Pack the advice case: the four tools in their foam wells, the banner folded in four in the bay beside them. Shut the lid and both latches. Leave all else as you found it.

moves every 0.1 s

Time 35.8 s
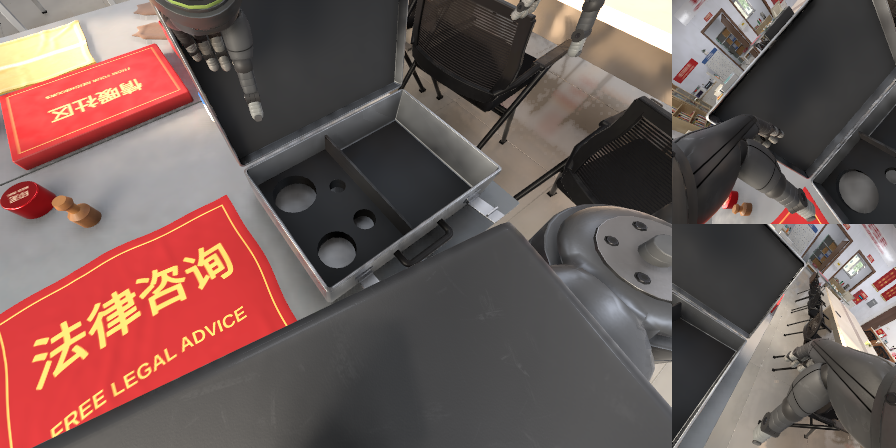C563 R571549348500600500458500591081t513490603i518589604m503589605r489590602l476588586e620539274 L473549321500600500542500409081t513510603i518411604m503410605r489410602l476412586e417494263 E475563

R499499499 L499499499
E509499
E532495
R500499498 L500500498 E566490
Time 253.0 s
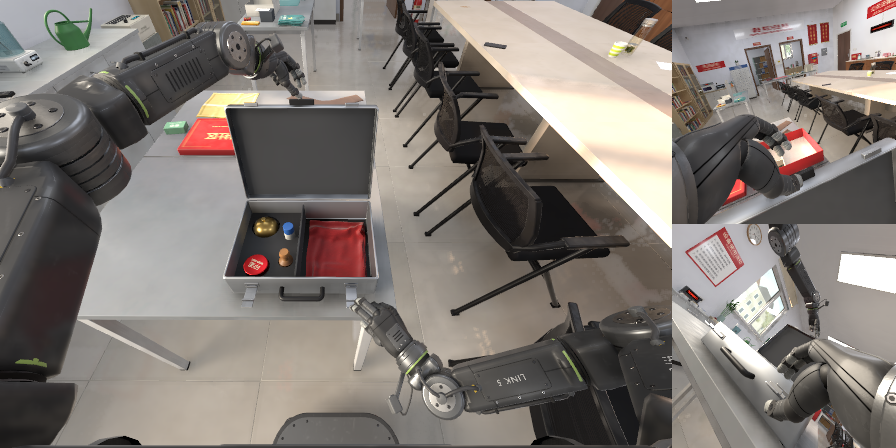C550 R513642304451562561462421549037t513515604i520564605m505564605r492534555l482533550e606591273 L479566409553583517498521402033t513484604i520438605m505438605r492466556l482467550e427541309 E500550

L500499497
hold
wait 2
L500499497499500500500
L500502497498500500500
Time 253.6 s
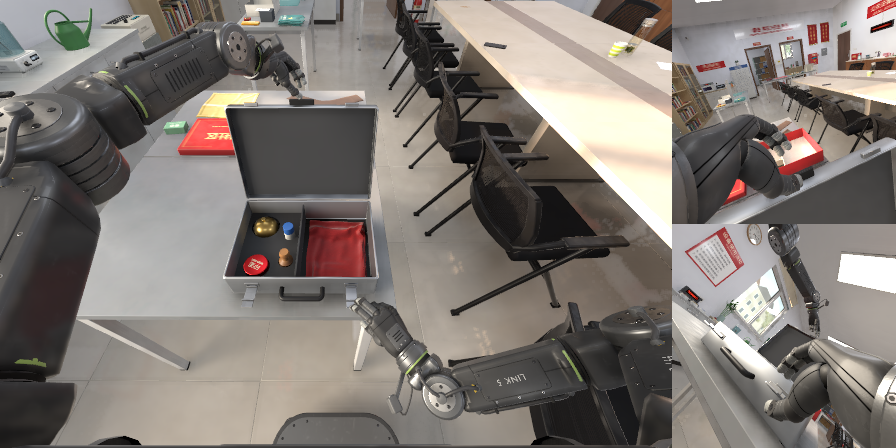C550 R513642305451562561462422549037t513515604i520564605m505564605r492534555l482533550e606591273 L479566409553583517498521402033t513484604i520438605m505438605r492466556l482467550e427541309 E500550

L500504497496500500500
L500506498495500500500
L500507499494500500500
L500507498494500500500
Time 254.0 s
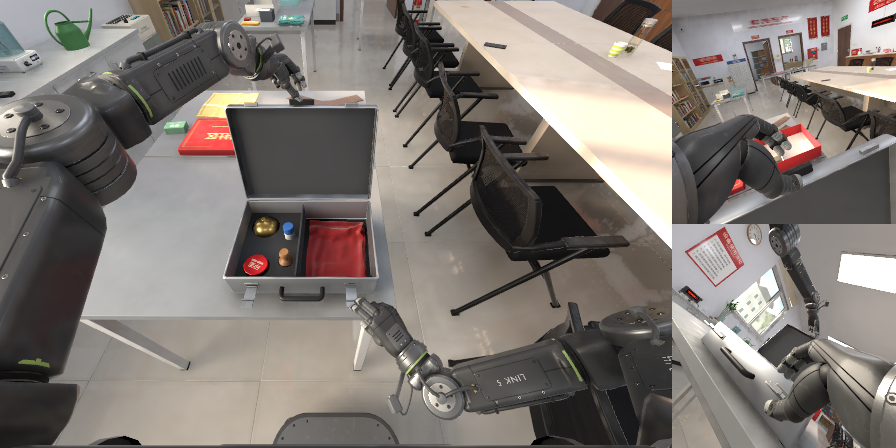C550 R513642305451562561462422549037t513515604i520564605m505564605r492534555l482533550e606591273 L480568409553584513498516401033t513484604i520438605m505438605r492466556l482467550e429542310 E500550

L499507498494500500500
L499507498494500500500
L500507498494500500500
L500507498495500500500
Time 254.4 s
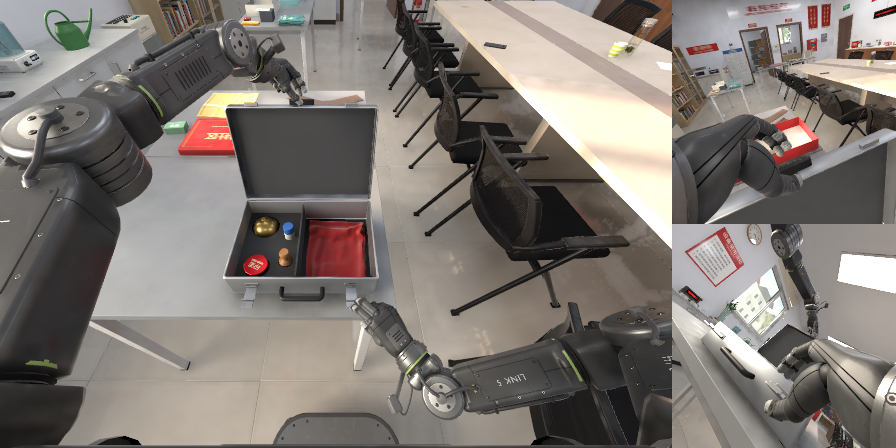C550 R513642305451562561462421549037t513515604i520564605m505564605r492534555l482533550e606591273 L479571409553584507498510400033t513484604i520438605m505438605r492466556l482467550e433543311 E500550

L501507498495500500500
L500506497495500500500
L499504497
hold
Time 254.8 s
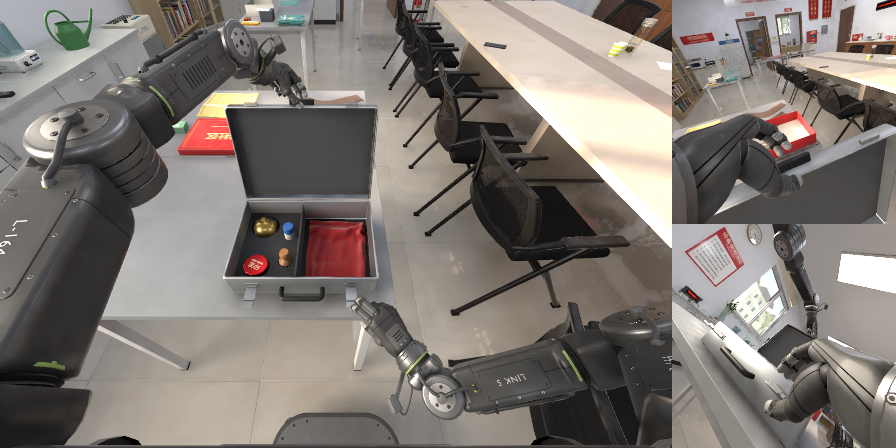C550 R513642304451562561462422549037t513515604i520564605m505564605r492534555l482533550e606591273 L480573409553585502498504400033t513484604i520438605m505438605r492466556l482467550e436544311 E500550

L499501497
hold
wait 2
Lt500498500i500502500m500502500
Lt500495500i500505500m500505500
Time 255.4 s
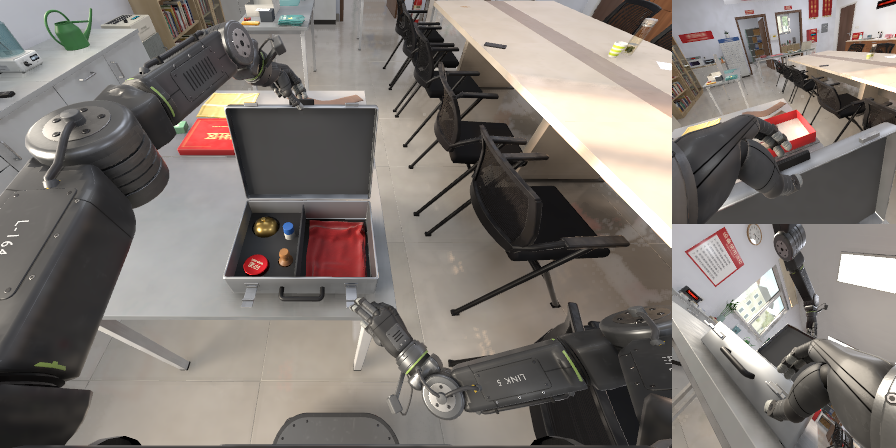C550 R513642304451562561462421549037t513515604i520564605m505564605r492534555l482533550e606591273 L480573408553585502498504400031t513483604i520439605m505439605r492466556l482467550e436544312 E500550

Li500505500m500505500
Lt500496500i500505500m500505500
Lt500501500i500505500m500505500
Lt500502500i500505500m500505500
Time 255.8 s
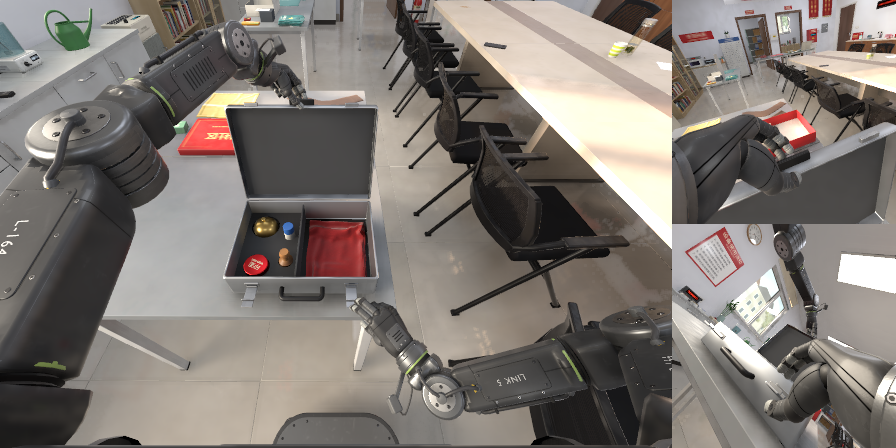C550 R513642305451562561462421549037t513515604i520564605m505564605r492534555l482533550e606591273 L479573408553585502498504400023t513481604i520446605m505446605r492466556l482467550e436544312 E500550

Li500506500m500505500
L500499498i500506500m500505500
Li500506500m500505500
Li500506500m500500499
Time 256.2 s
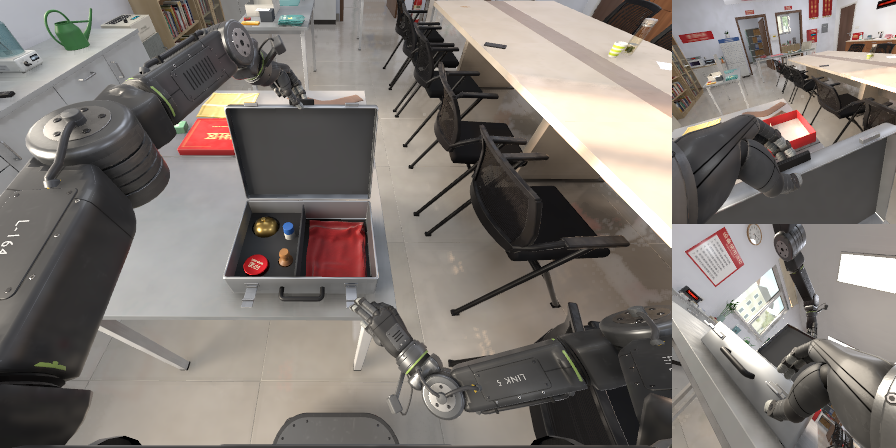C550 R513642304451562561462421549037t513515604i520564605m505564605r492534555l482533550e606591273 L480573409553585502498504400019t513482604i520452606m505450606r492466556l482467550e437544311 E500550

Lt500497500i499502499m500502499
Lt500492499i499503498m500503498r500500499l500500499
Lt500490499i499504498m500504499r500500497l500500498
Lt500491498m500505498
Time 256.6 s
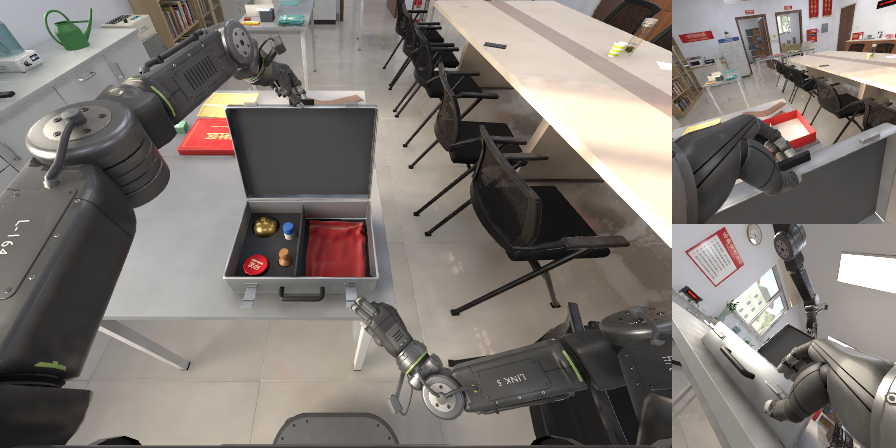C550 R513642304451562561462421549037t513515604i520564605m505564605r492534555l482533550e606591273 L480573408553585502498504400015t513479604i520452605m506450605r492466554l482467548e437544312 E500550

Li499506498m499506498l501500498
Lt500492498r500500498l501499498
Lt500492498r500500498
Lt500491498m500507497r500500498l500500498
Lt500490498i498506498r500500498l500500498
hold
L500499497501500500500t499492498i499504498m499505498
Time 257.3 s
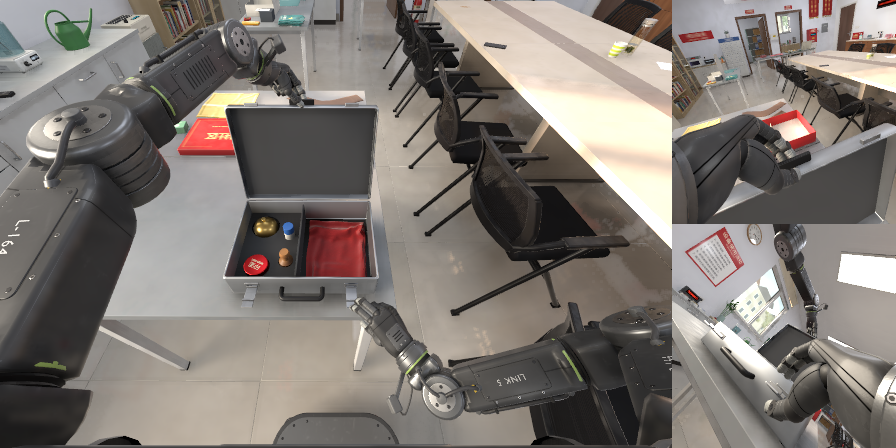C550 R513642305451562561462421549037t513515604i520564605m505564605r492534555l482533550e606591273 L480573408553585502498503400012t514477604i520453605m506451605r492466550l482466545e437544312 E500550

L499498495503500500500t499496499i500498499m499499499r500500503l500500502
L499498492504500500500t498499501i500493500m500495500l500501503
L499497490504500500500t499501501i500493500m500494500r500501503
L499497489503500500500t498502501i500494500r500500502
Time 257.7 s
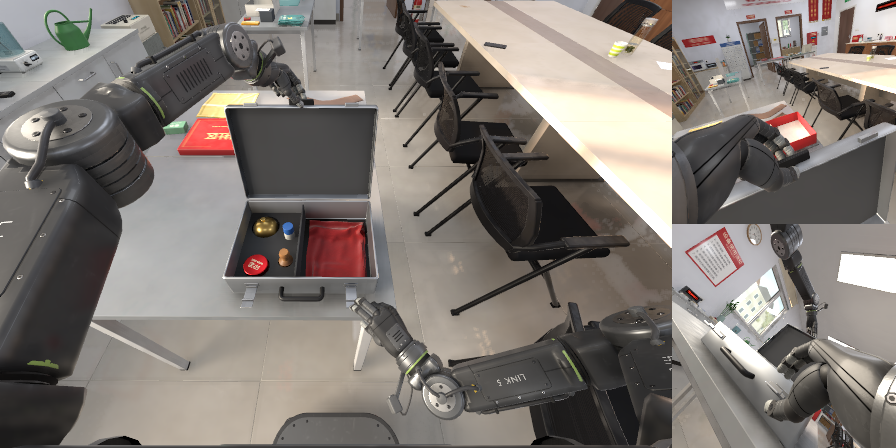C550 R513642304451562561462421549037t513515604i520564605m505564605r492534555l482533550e606591273 L479572407553585505498507400016t513475604i520446605m505446605r492467553l482467547e431543311 E500550

L499497490503500500500i500496500m500498500l500500501
L500497490503500500500r500500501l500500501
L500497490i500501500r499500501l500500501
L500498490502500500500l500500502e489494495
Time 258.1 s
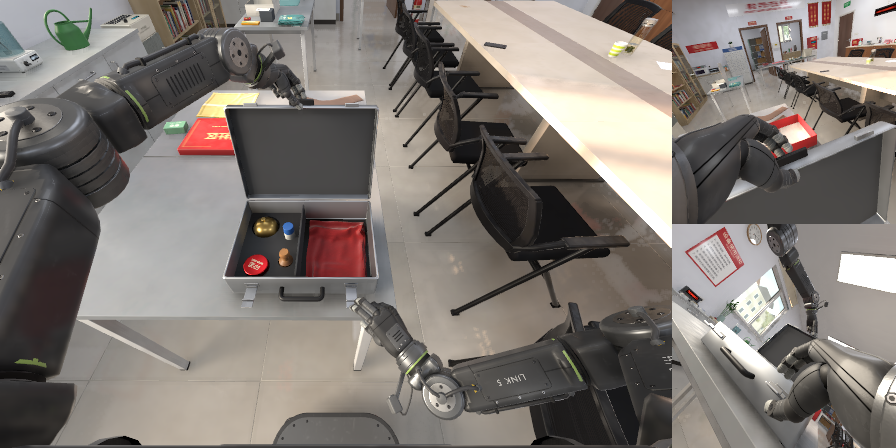C550 R513642304451562561462422549037t513515604i520564605m505564605r492534555l482533550e606591273 L479572405553585507498510400022t512477605i520442606m505443606r492467554l482467548e426542309 E500550

L500498489502500500500i500502499m500502499r500499501
L500498489503500500500i500503499
L500499491m500502499
Lt501500500i500503500
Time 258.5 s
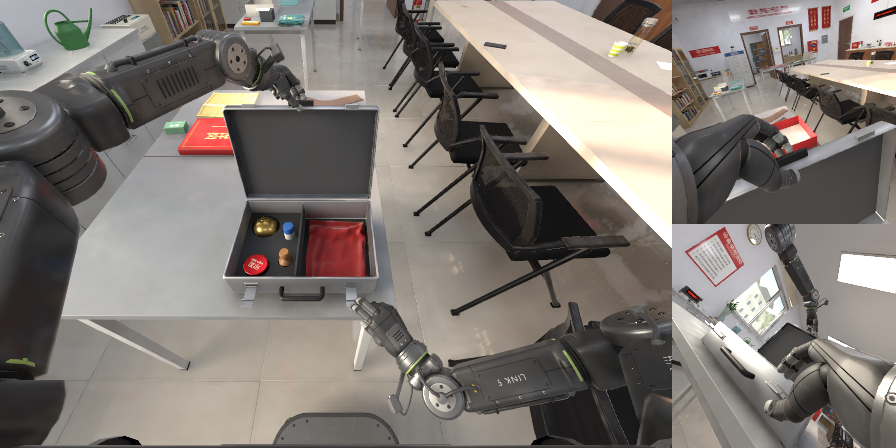C550 R513642304451562561462422549037t513515604i520564605m505564605r492534555l482533550e606591273 L479571402553584510499512401021t512477605i520443605m505444605r492466555l482467550e422539307 E500550

L499499496
hold
Li499503500m500501500
Lm500500501
hold
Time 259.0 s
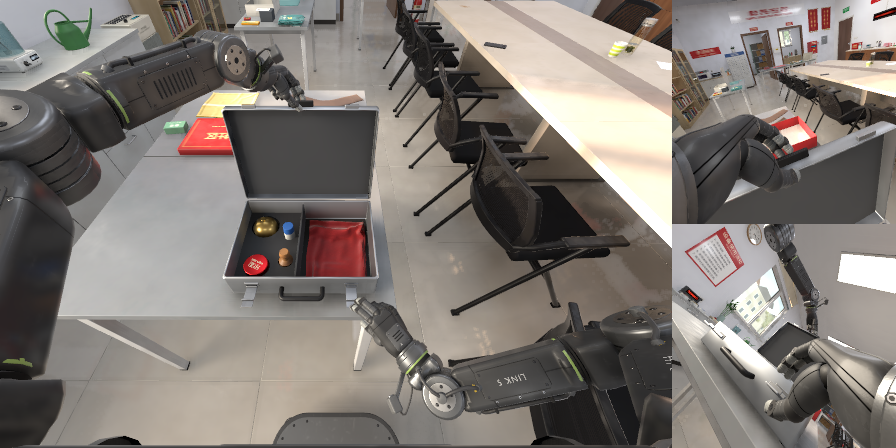C550 R513642305451562561462422549037t513515604i520564605m505564605r492534555l482533550e606591273 L479571402553584510498513401020t513477605i520444606m505445605r492466555l482467550e421539307 E500550

L500499495501500500500
L500499489503500500500
L499498481505500500500m500500499
L499498474507500499500
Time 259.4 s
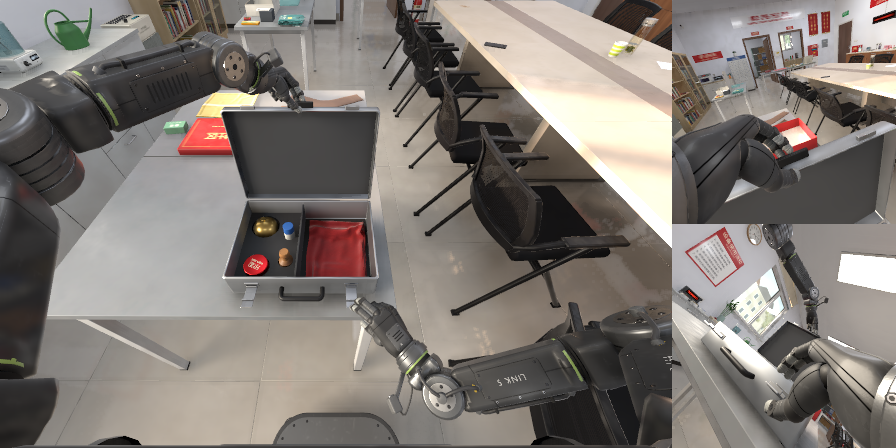C550 R513642304451562561462421549037t513515604i520564605m505564605r492534555l482533550e606591273 L479571399553584513499516401020t513477605i520445606m505445605r492466555l482467550e418538306 E500550

L499498468508501500500i500503499
L499499463509501500500
L500501459510501500500
L500503456511501499500m500500501
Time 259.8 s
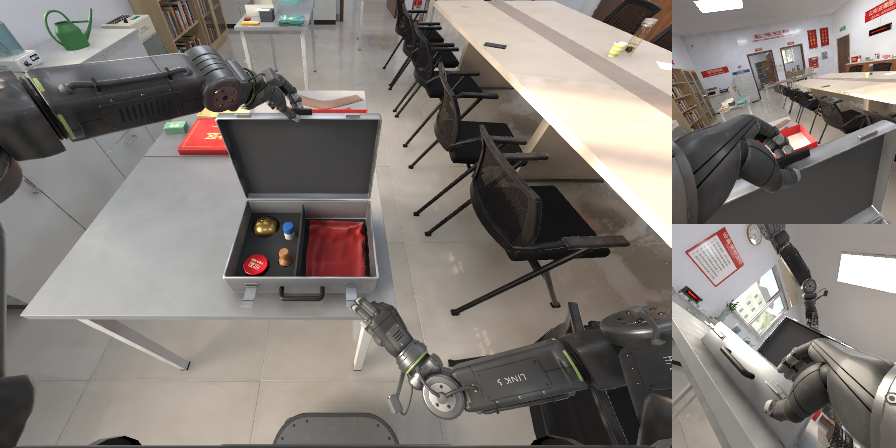C550 R513642305451562561462421549037t513515604i520564605m505564605r492534555l482533550e606591273 L479570389552582522499527404019t513477605i520446605m505445604r492466555l482467550e408534300 E500550

L501505454512501499500i500501499e467513480
L501508453512501499500e468520480
L501511454512501499500
L501513456512501499500
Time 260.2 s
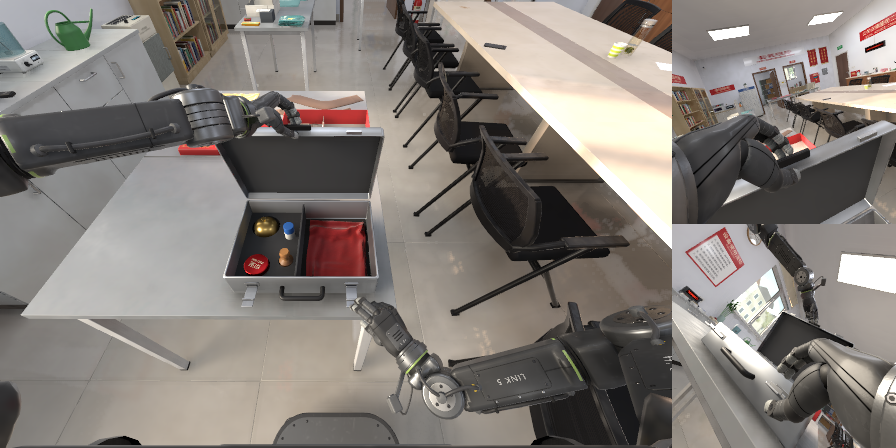C550 R513642305451562561462421549037t513515604i520564605m505564605r492534555l482533550e606591273 L479572375553578533498540408019t513477605i520446604m506445605r492466555l482467550e397539294 E500550

L501516457513501499500m499499501
L501518458513500500500i500499501
L500520460512500500500
L499522463511500500500
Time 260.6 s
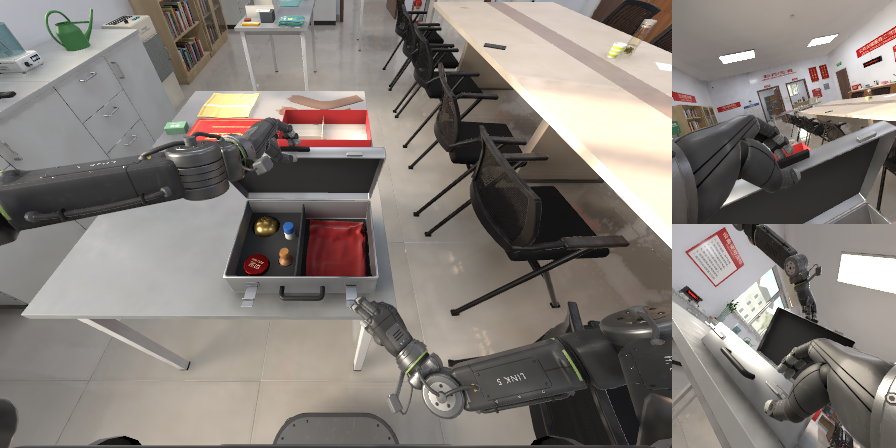C550 R513642305451562561462421549037t513515604i520564605m505564605r492534555l482533550e606591274 L479577362553572544498553415019t513477605i520445605m505445605r492466555l482467550e390550288 E500550

L499521469510500499500
L499519474508500499500e492521488
L500514483506500500500m500498502
L500510491503500500500
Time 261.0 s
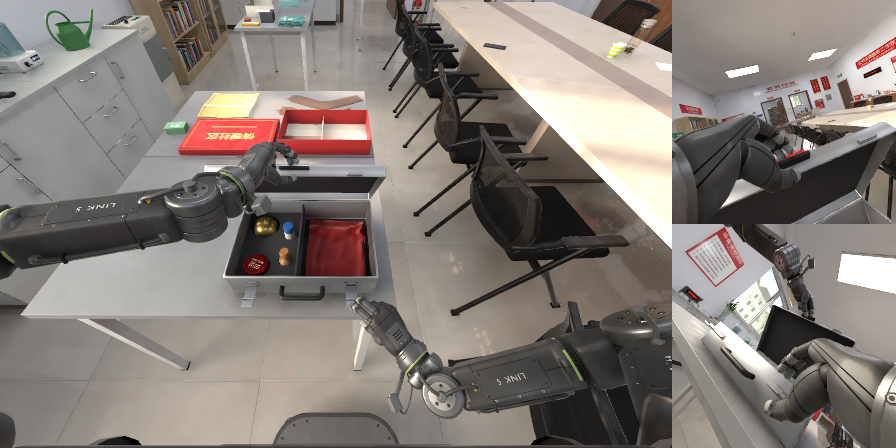C550 R513642305451562561462421549037t513515604i520564605m505564605r492534555l482533550e606591274 L479581354554567551498561421019t513477605i520445605m505446605r492466555l482467550e386557283 E500550

L500506497m500497502
Lm500496502
hold
Lm500495502
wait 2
L500501501500499502500m500495502
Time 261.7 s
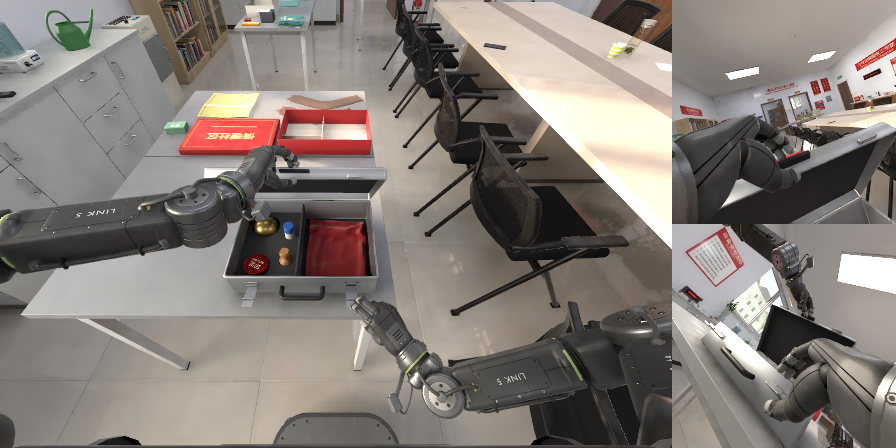C550 R513642305451562561462421549037t513515604i520564605m505564605r492534555l482533550e606591274 L479581353554566551498562421019t513477605i520445605m505446605r492466555l482467550e386558283 E500550

L501501499501497504500
L501503495503496505500
L500507490505496505500m500495502
L500512483508496504500
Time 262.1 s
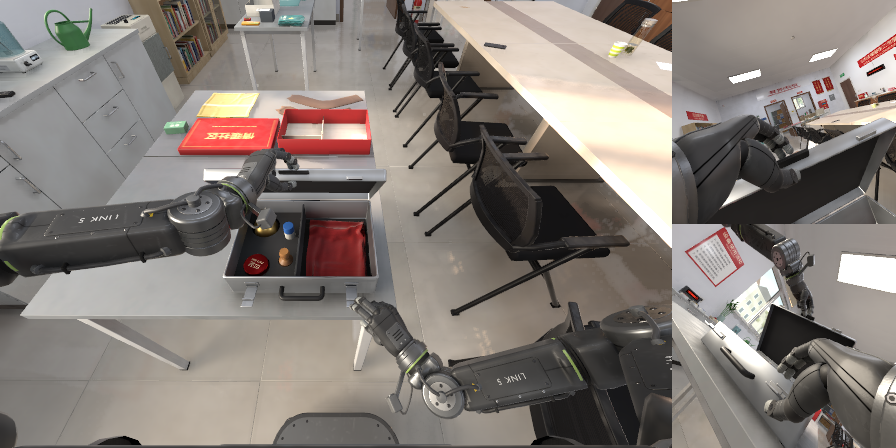C550 R513642305451562561462422549037t513515604i520564605m505564605r492534555l482533550e606591273 L479583351549567556498565424021t513477605i520445605m505442607r492466555l482467550e386558283 E500550

L499515478511497503500
L499519474513497503500m500503499
L498522473514497502500t500498499
L499525472514498501500m500504498
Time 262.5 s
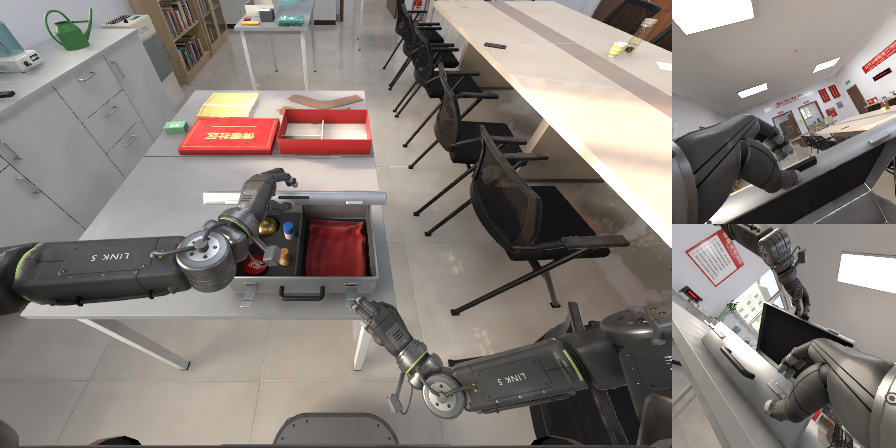C550 R513642305451562561462422549037t513515604i520564605m505564605r492534555l482533550e606591273 L478589343545560566499574433022t513478605i520445605m505443606r492466555l482467550e386566281 E500550

L500527473514499501500t499497499m500502499e500525491
L501527475513500500500e503523493
L501526478511500500500
L501524480509501500500
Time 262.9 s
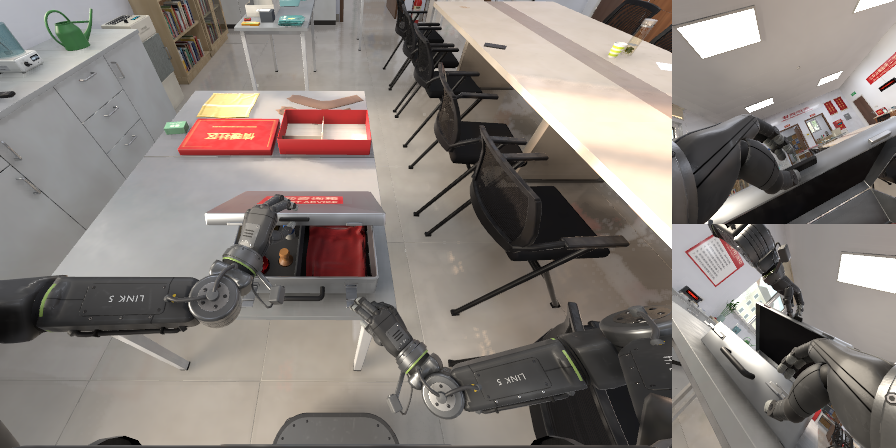C550 R513642305451562561462422549037t513515604i520564605m505564605r492534555l482533550e606591273 L478597336545551574499583444020t512478604i520445605m505445605r492466555l482467550e386574278 E500550

L501521483507500500500t500497500
L500514488505500500500
hold
L500502497t500496499
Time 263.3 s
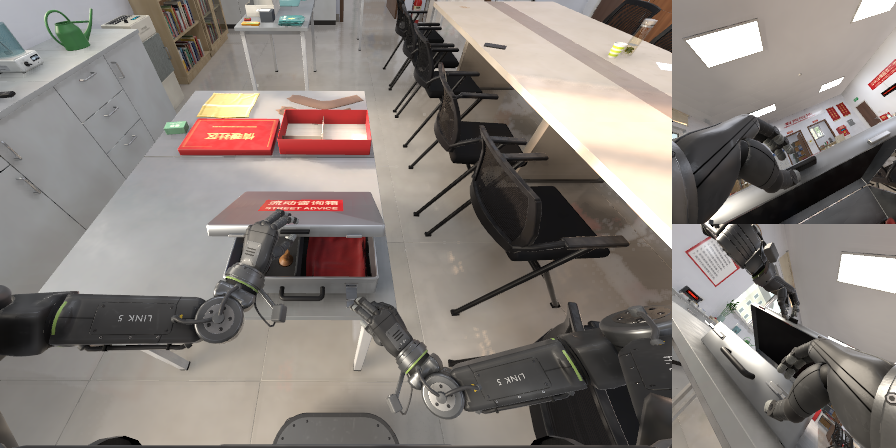C550 R513642305451562561462422549037t513515604i520564605m505564605r492534555l482533550e606591273 L478601333545547576499586448020t512478605i520445605m505445605r492466555l482467550e387578276 E500550

hold
hold
hold
L500504498501500500500
L500509496502500500500t501496499
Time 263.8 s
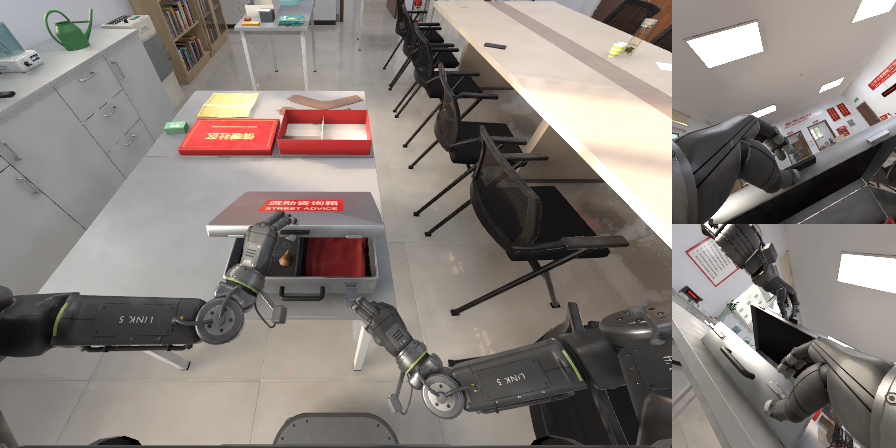C550 R513642305451562561462422549037t513515604i520564605m505564605r492534555l482533550e606591273 L478602333545546577499586449019t512477604i520445605m505445605r492466555l482467550e387578276 E500550

L500516492504500500500
L500522489505500500500
L500528487506500500500e505522490
L500532486506500500500t500498500e506527486
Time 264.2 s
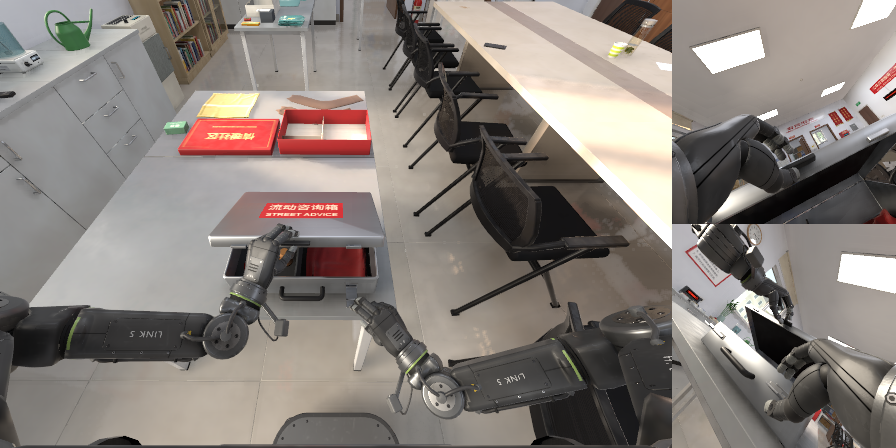C550 R513642305451562561462422549037t513515604i520564605m505564605r492534555l482533550e606591273 L478609330545542579499589454018t513476604i520445605m505445605r492466555l482467550e389583275 E500550

L500534487506500500500e507529483
L500534487506500500500t500499500e508529483
L500534489507501500500e509527484
L500532491507501500500e510526484
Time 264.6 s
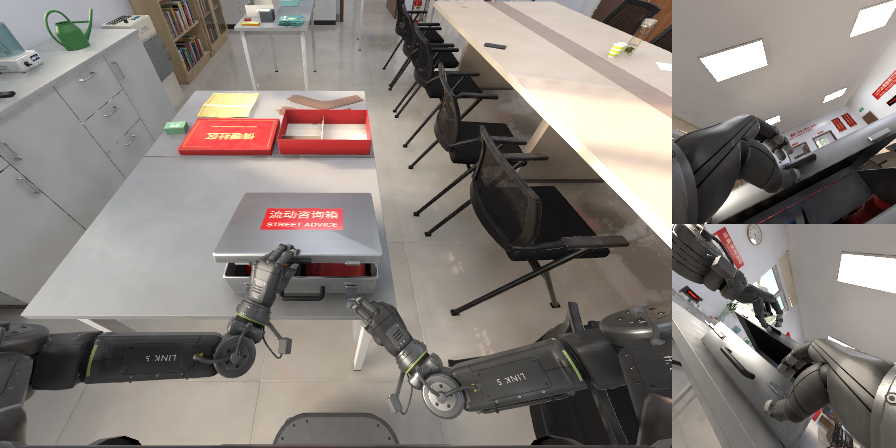C550 R513642305451562561462422549037t513515604i520564605m505564605r492534555l482533550e606591273 L478620326545536582499592460019t513477605i520445605m505445605r492466555l482467550e391592270 E500550

L500529493506500500500e510524485
L499525494506500500500e510521485
L500521494505500500500e509518487
L500517495504500500500e508515489
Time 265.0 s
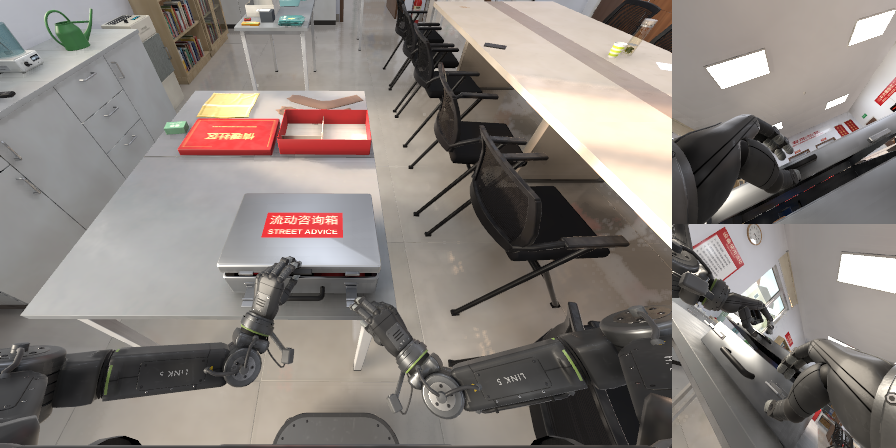C550 R513642305451562561462422549037t513515604i520564605m505564605r492534555l482533550e606591273 L478628325546531584499594466020t513477605i520445605m505445605r492466555l482467550e394599265 E500550

L500515496504500500500t500497499e508513491
L500512497504500500500e507511493
L500510497504500500500t500496499e507510493
L500508497503500500500e506509493
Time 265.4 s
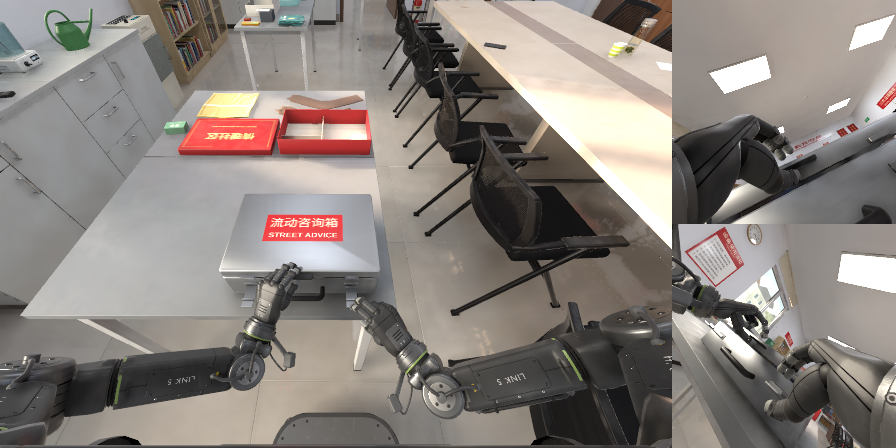C550 R513642305451562561462422549037t513515604i520564605m505564605r492534555l482533550e606591273 L478632324546527585499595470020t512477604i520445605m505445605r492466555l482467550e396603262 E500550

L500507498503500500500e506508493
L500506498503500500500e505508493
L500506498503500500500e505508493
L500506497e505507494
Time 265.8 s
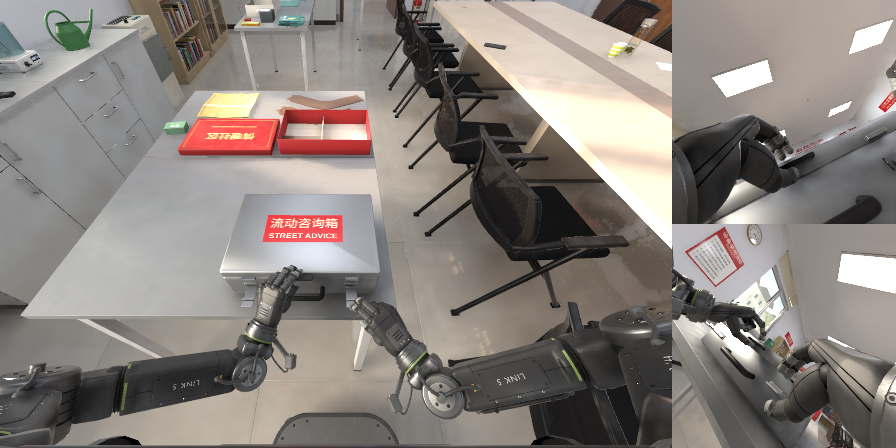C550 R513642305451562561462422549037t513515604i520564605m505564605r492534555l482533550e606591273 L478634324546524586499596473017t513474604i520445605m505445605r492466555l482467550e398605260 E500550

L500504498502500500500t500500501e503505495
Lt500502501
hold
Lt500502500
hold
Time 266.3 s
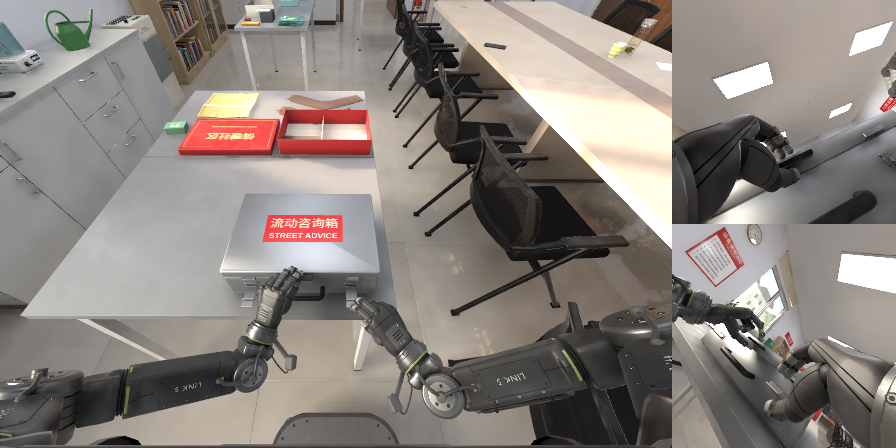C550 R513642305451562561462422549037t513515604i520564605m505564605r492534555l482533550e606591273 L478635324546523586499597475020t512477605i520445605m505443606r492466555l482467550e399607259 E500550

hold
Lm500502499
Lm500503499
L500500500
L500500501
Lm500503499
L500500500m500504499
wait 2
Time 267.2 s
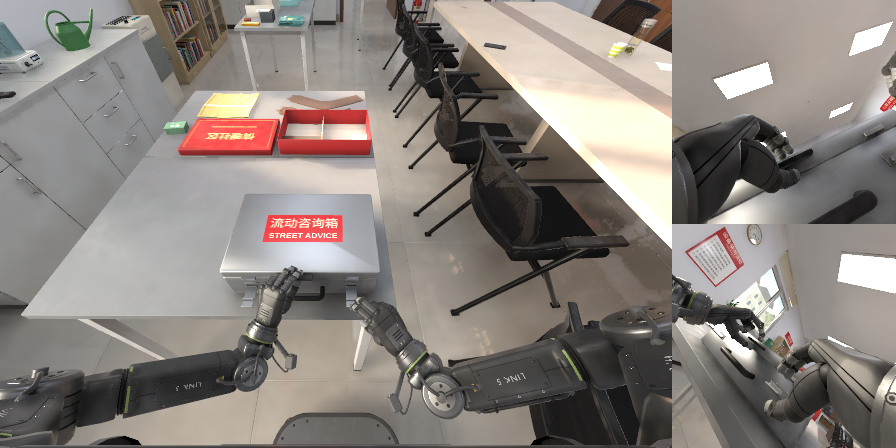C550 R513642305451562561462422549037t513515604i520564605m505564605r492534555l482533550e606591274 L478635324546523586499597475020t512477605i520445605m506444605r492466555l482467550e399607259 E500550

R498501504
R496502509 L500501500e501502496
R492503516 Lm499504500e501504494
R489503520
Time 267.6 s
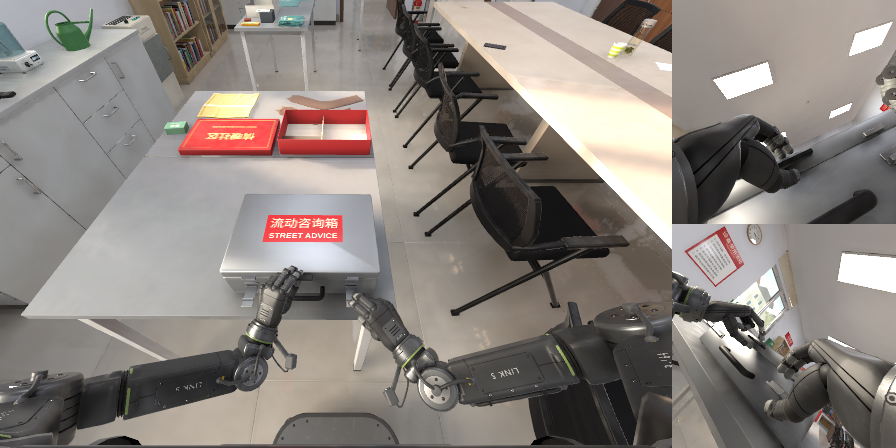C550 R512643308451562561462421548037t513515604i520564605m505564605r492534555l482533550e605591275 L478635324546523586499597475020t512477605i520445605m505444606r492466555l482467550e399607258 E500550

R489502521 L500502500
R490500519
R493496513 Lm500505498
R496491507
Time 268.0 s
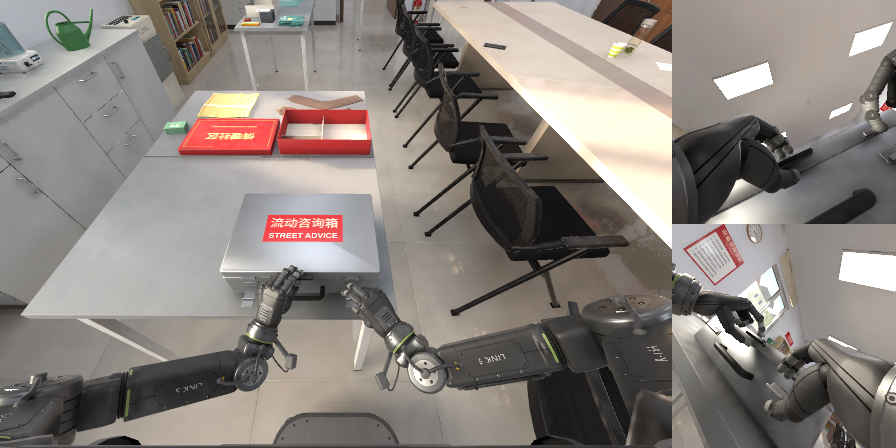C550 R509643314451562561462422549037t513515604i520564605m505564605r492534555l482533550e602592278 L478635324546523586499597475020t512477605i520445605m505443606r492466555l482467550e399608258 E500550

R498487503
R499486501 Lm499506498
R499485502e503491504 Lm499507498
R499484503
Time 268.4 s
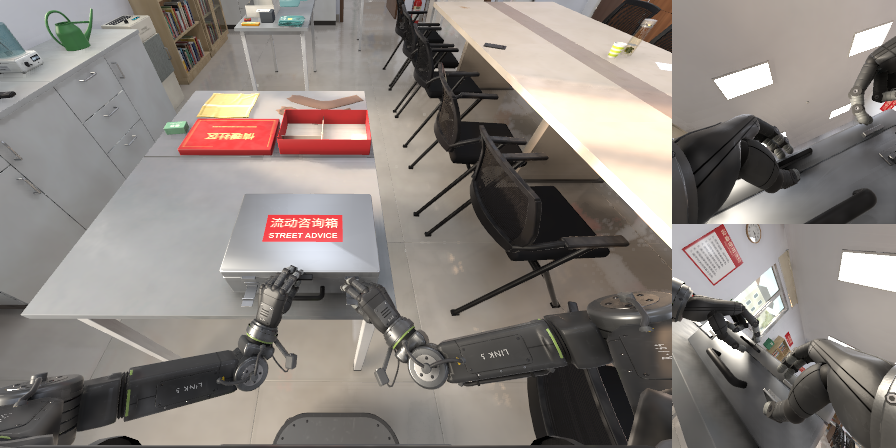C550 R508638315451562561462421549039t513513605i520564605m505564605r492534555l482533550e603590278 L478635324546523586499597475020t512477605i520445605m505443605r492466555l482467550e399608258 E500550

R499484505t500503500 Lm500507498
R499485507
R499486509 Lm500508498
R500488510
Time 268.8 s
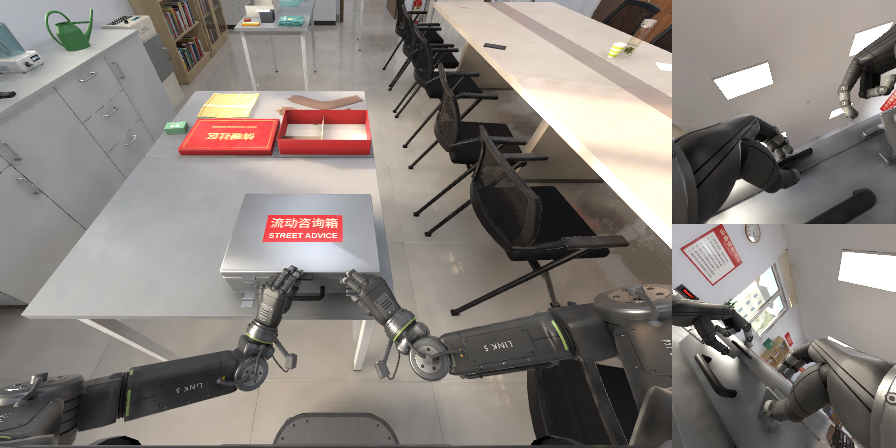C550 R508634317451562561462422549037t513514605i520564605m505564605r492534555l482533550e604588280 L478635324546523586499597475020t512477605i520445605m505443606r492466555l482467550e399608258 E500550

R500491507t500502500
hold
hold
Li500500499m499508497
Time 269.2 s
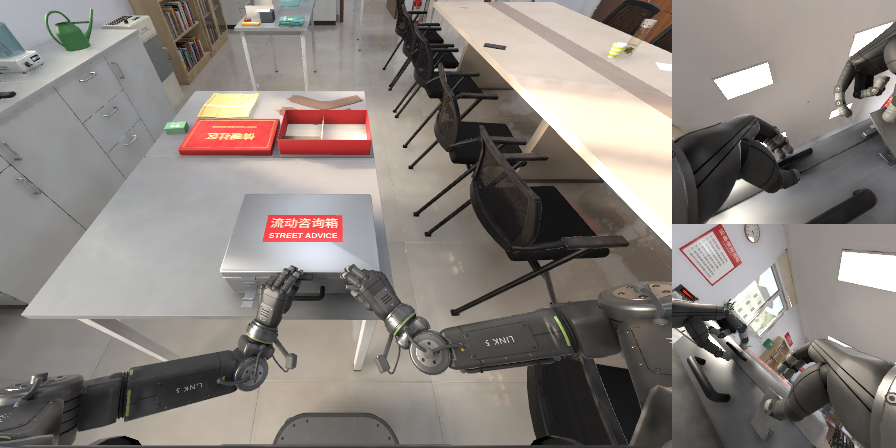C550 R508632319451562561462422549036t513515605i520564605m505564605r492534555l482533550e604586280 L478635324546522586499597475020t512477605i520445605m505443606r492466555l482467550e399608258 E500550

Lm499509497
hold
hold
Rt499500499 Li500500501m500509497
R499500500
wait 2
R500500500 Lm500510497
hold
R500500500
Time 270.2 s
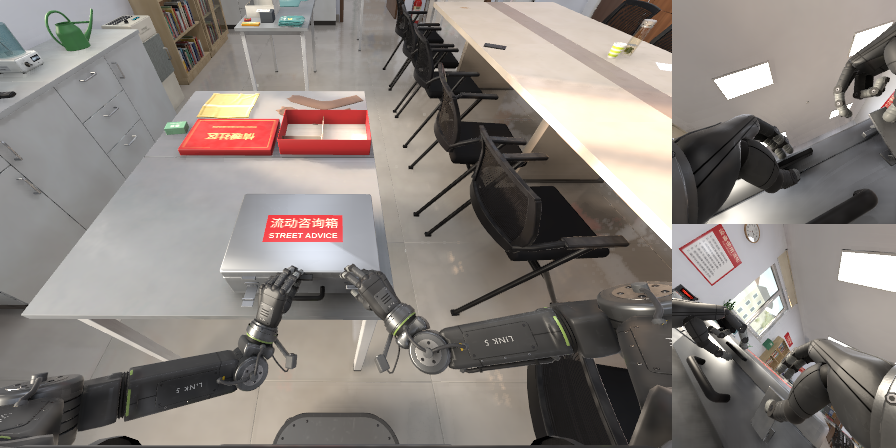C550 R508632319451562561462421549037t512515604i520564605m505564605r492534555l482533550e604586280 L478635324546522586499597475020t512477605i520444606m506444605r492466555l482467550e399608258 E500550

Rt500500501 Lm499510497
hold
R500499501 Li500501499
R500497502
R500495504
R500495505
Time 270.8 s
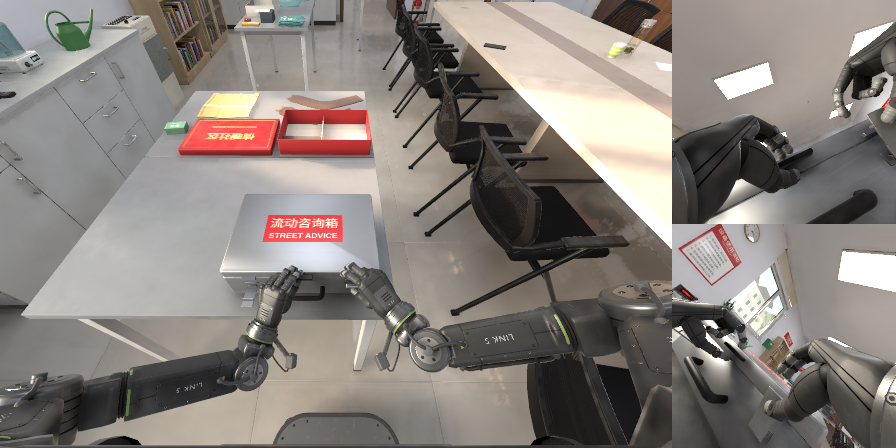C550 R508632320451562561462422549037t513514605i520564605m505564605r492534555l482533550e604586280 L478635324546522586499597475020t512477605i520445605m506444605r492466555l482467550e399608258 E500550

R500496506 Li500500501
R500497506
R500498505 Lm499510496
R500498505
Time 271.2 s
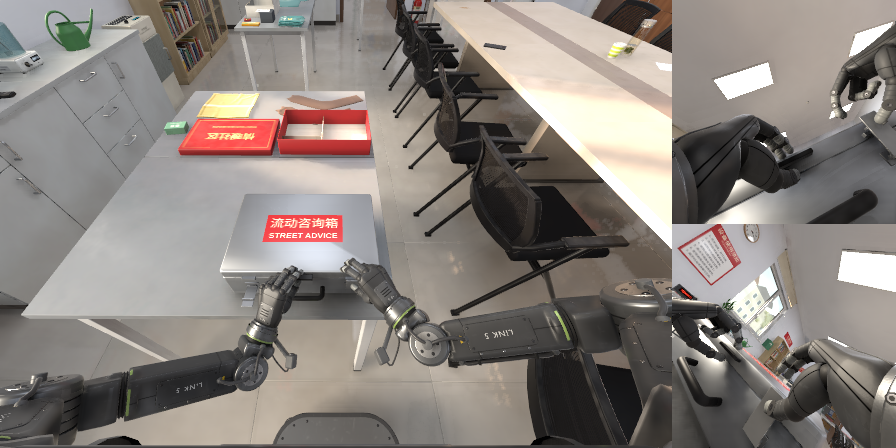C550 R508631322451562561462421549037t513514605i520564605m505564605r492534555l482533550e604585281 L478635324546522586499597475020t512477605i520445606m506444605r492466555l482467550e399608258 E500550

R500498504
R500498504 Li500500499
R500498504 Lm499510496
R500498504
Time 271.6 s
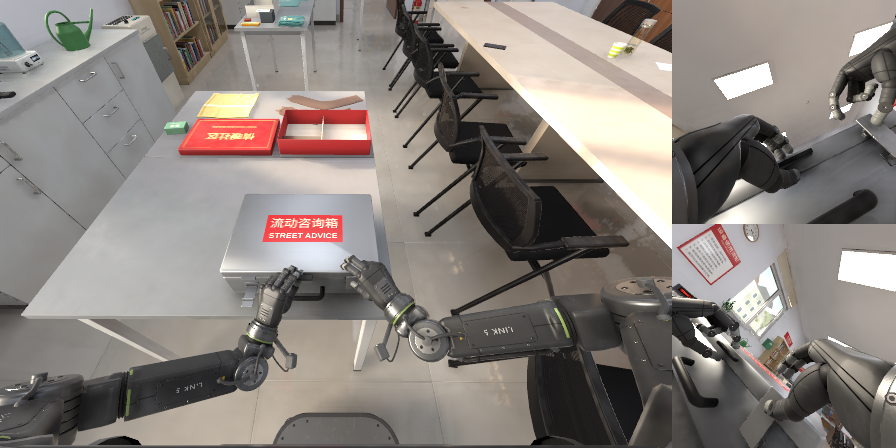C550 R508630323451562561462422549037t513515605i520564605m505564605r492534555l482533550e604585281 L478635324546522586499597475020t512477605i520445605m505444605r492466555l482467550e399608258 E500550

R500499503
R500499503 Lm499511497
R500499503
hold
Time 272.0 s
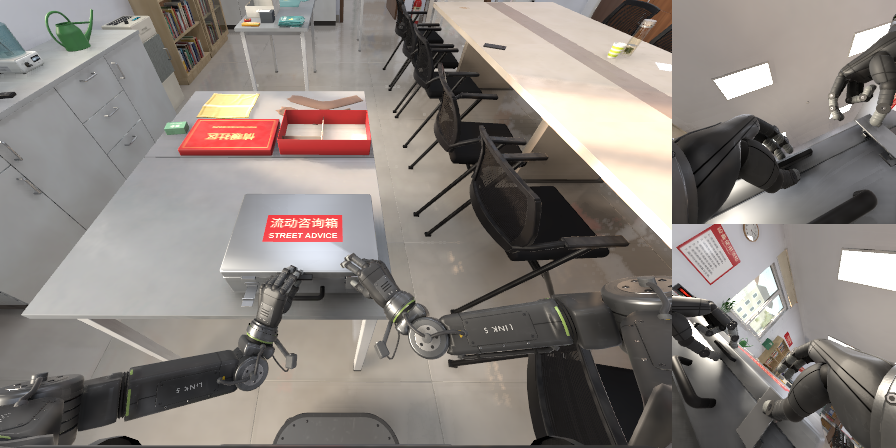C550 R508630324451562561462422549038t514513605i520564605m505564605r492534555l482533550e604584281 L478635325546522586499597475020t512477605i520445605m504444606r492466555l482467550e399608258 E500550

hold
R499500502t498502499 Li500500501m500511496
Rt497503499
hold
Rt496504499
R500500499 L499501497499500500500t500505500i500495500m501505497
R501500494 L497500492498500501500t500509500i500491500m501500497
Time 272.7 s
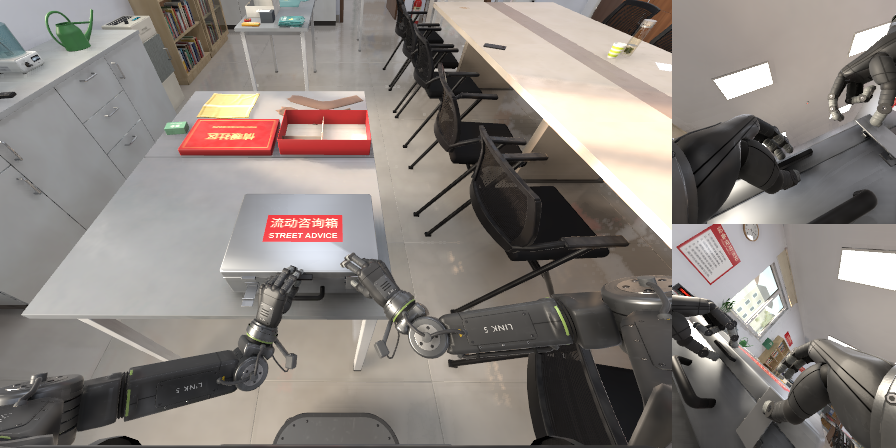C550 R508630324451562561462422549039t514513604i520564605m505564605r492534555l482533550e604584281 L478635324546523586499597475024t512479605i520442606m505444605r492466555l482467550e399608258 E500550

R503499488t496505500e503499497 L495498484497500502500m501499497
R504498480t496504500 L493495475496501503500m500498498
R506498475501499500500t499501500 L489496470495502505500m500497500
R508499473t502498500 L483498470494503506500m500494502
